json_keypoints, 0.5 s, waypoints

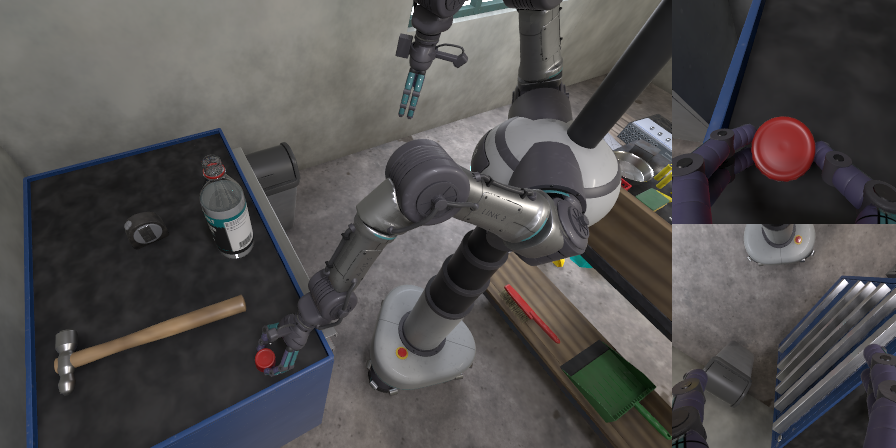R 276 7 280, 0 0 -100, 0 100 0, 83, tips 0 -50 96, 8 49 97, -8 49 97. L 385 443 21, 47 54 -70, 76 -65 0, 30, tips 0 21 96, 8 -20 97, -8 -20 97. Camera 258 582 637, 13 -58 -80, -95 -30 6
{"right": {"points": [275.6, 6.6, 400.0, 275.8, -45.0, 280.0, 275.7, 58.2, 279.9], "thumb": [0.0, -49.8, 96.1], "index": [7.6, 49.0, 96.9], "middle": [-7.6, 49.0, 96.9]}, "left": {"points": [329.2, 378.1, 105.1, 404.1, 427.2, 21.4, 366.4, 459.4, 21.4], "thumb": [0.0, 20.5, 95.8], "index": [7.6, -20.3, 96.7], "middle": [-7.6, -20.4, 96.7]}}

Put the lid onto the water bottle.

{"right": {"points": [275.7, 6.5, 399.9, 275.9, -45.1, 279.9, 275.7, 58.1, 280.0]}, "left": {"points": [356.5, 291.0, 254.2, 439.8, 311.7, 168.5, 424.8, 343.3, 168.7], "thumb": [0.0, 13.4, 93.8], "index": [7.6, -14.9, 95.1], "middle": [-7.6, -14.7, 95.0]}}
